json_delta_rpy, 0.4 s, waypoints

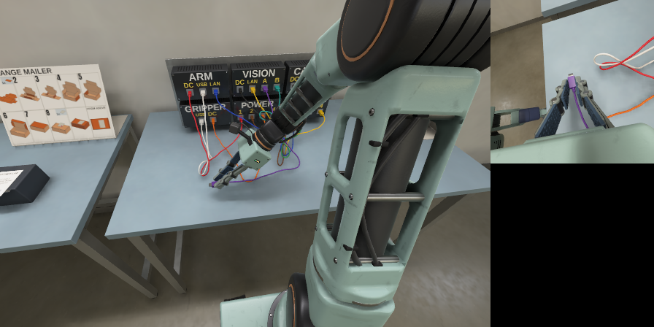R 414 144 77, -2 67 -74, 100 3 0, 16. Base. Head -8 45. Camera 1 124 558, 70 -10 -71, -14 -99 0

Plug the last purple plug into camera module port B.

{"arm": {"position": {"x": 20.2, "y": -89.2, "z": 74.0}, "rotation": {"roll": -1.2, "pitch": 0.1, "yaw": -24.5}, "grip": 0.00}, "head": {"pan": -0.1, "tilt": 0.1}}
